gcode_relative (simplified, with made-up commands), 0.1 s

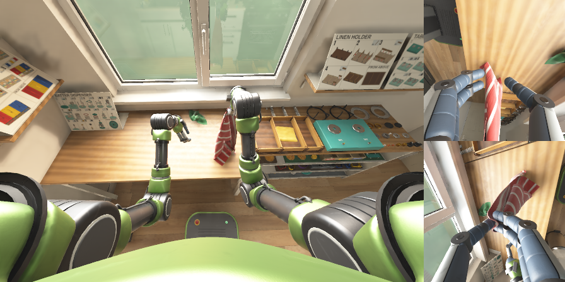R 592 -96 1246, 42 7 -90, -91 2 -42, 0, tips 0 -5 146, 12 6 147, -12 5 147. L 564 141 1057, 1 -34 -94, 100 9 -2, 35, tips 0 26 145, 12 -25 146, -12 -26 146. Base. Head 0 58. Camera 103 0 1741, 53 0 -85, 0 -100 0

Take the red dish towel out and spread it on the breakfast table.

T2 G91 G1 X-1.6 Y-6.1 Z0.2 A-3.0 B-0.2 C-0.5 S31.0
T2 M100 (thumb) 0.0 -2.0 -0.6
T2 M100 (index) 0.0 1.4 -0.5
T2 M100 (middle) 0.0 1.2 -0.5
